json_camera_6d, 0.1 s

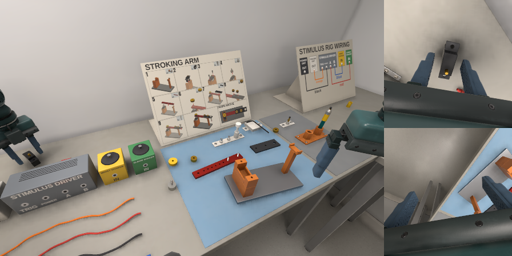R 291 90 309, 1 80 60, -93 -21 29, 110. L -529 88 571, 0 79 61, 54 -51 67, 45. Base. Head -6 37. Camera 1302, 0 -80 -60
{"right": {"position": [0.291, 0.090, 0.309], "rotation": [-0.358, 0.562, -0.746, -0.934, -0.210, 0.289], "gripper": 0.110}, "left": {"position": [-0.529, 0.088, 0.571], "rotation": [-0.843, -0.329, 0.425, 0.538, -0.512, 0.670], "gripper": 0.045}, "base": [0.000, 0.000, 0.000], "head": [-0.100, 0.650]}

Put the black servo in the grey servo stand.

{"right": {"position": [0.292, 0.090, 0.309], "rotation": [-0.358, 0.562, -0.746, -0.934, -0.210, 0.289], "gripper": 0.110}, "left": {"position": [-0.529, 0.092, 0.574], "rotation": [-0.843, -0.331, 0.424, 0.538, -0.513, 0.669], "gripper": 0.045}, "base": [0.000, 0.000, 0.000], "head": [-0.101, 0.650]}
